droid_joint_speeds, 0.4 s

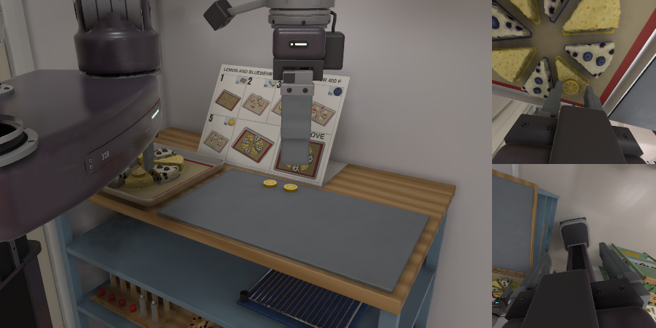R joints -28 7 24 111 0 38 28, 347 -33 325, 0 0 -100, 0 -100 0, 94. L joints 108 57 19 102 2 2 -39, -47 511 62, 0 0 -100, 95 -32 0, 44. Torso joints 880. Base. Camera 342 -503 480, -10 92 -37, 99 11 -1

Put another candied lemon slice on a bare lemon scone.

[0.00, 0.00, 0.00, 0.00, 0.00, 0.00, 0.00, 0.00, -0.73, 0.02, -0.16, -0.05, 0.08, 0.20, 1.15, 0.45, 0.000, 0.000, 0.000, 0.000]
